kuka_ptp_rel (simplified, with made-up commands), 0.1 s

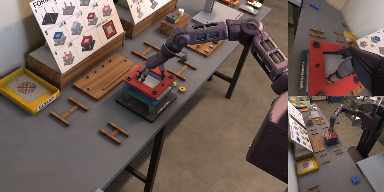R joints 106 37 -115 82 115 -44 -12, 581 -102 124, -8 -1 -100, 66 75 -6, 81, tips 12 2 106, 21 92 103, 4 106 102, -8 93 101, -16 28 53. Torso joints 568. Base. Camera 83 892 1080, 34 -64 -69, -82 -56 11

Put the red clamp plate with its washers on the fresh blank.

PTP_REL {A1 -0.24, A2 0.00, A3 -0.06, A4 0.11, A5 -0.23, A6 0.28, A7 0.11}
